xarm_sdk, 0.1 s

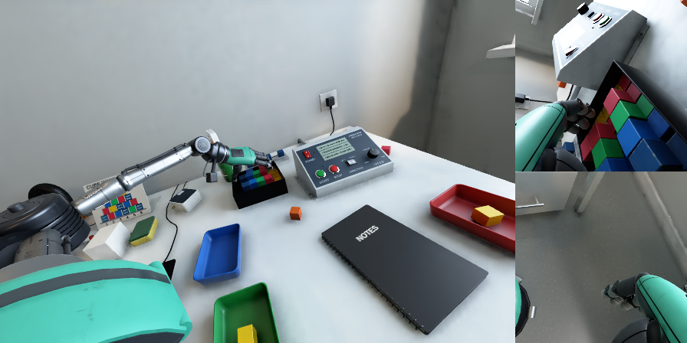R 168 -340 517, -33 0 -94, 94 0 -33, 96, tips 15 -12 123, 21 106 124, 4 106 125, -13 107 122, -28 104 102. L 543 546 802, 31 32 -90, -78 62 -5, 96, tips 15 21 118, 21 -119 117, 4 -113 122, -12 -113 118, -27 -106 101. Base. Head 48 15. Camera 232 69 1117, 50 72 -48, 69 -67 -28
right.set_servo_cartesian([167.9, -340.3, 516.8, -160.6, -0.2, 90.1])
right.set_gripper_position(850)
right.move_thumb(15.0, -12.0, 123.1)
right.move_index(21.1, 105.7, 124.2)
right.move_middle(4.0, 106.2, 125.3)
right.move_ring(-12.5, 106.7, 121.6)
right.move_little(-28.2, 104.4, 102.2)
left.set_servo_cartesian([543.0, 545.6, 802.4, -176.6, 26.1, -126.8])
left.set_gripper_position(850)
left.move_thumb(15.4, 21.1, 118.3)
left.move_index(21.2, -118.5, 116.5)
left.move_middle(3.7, -112.9, 121.9)
left.move_ring(-12.2, -113.1, 118.2)
left.move_little(-27.3, -106.5, 100.8)
base.move(0.0, 0.0, 0.0)
head.move(47.9, 15.0)

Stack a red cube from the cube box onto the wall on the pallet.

right.set_servo_cartesian([167.9, -340.5, 516.7, -160.6, -0.2, 90.1])
right.move_thumb(14.9, -11.9, 123.1)
left.set_servo_cartesian([542.5, 545.5, 806.2, -176.6, 26.1, -126.8])
left.move_thumb(15.4, 19.6, 119.1)
left.move_index(21.1, -112.7, 120.5)
left.move_middle(3.7, -113.2, 121.4)
left.move_ring(-12.1, -113.2, 118.2)
left.move_little(-27.9, -109.9, 98.2)
base.move(-0.1, 0.1, 0.0)
head.move(47.8, 15.1)
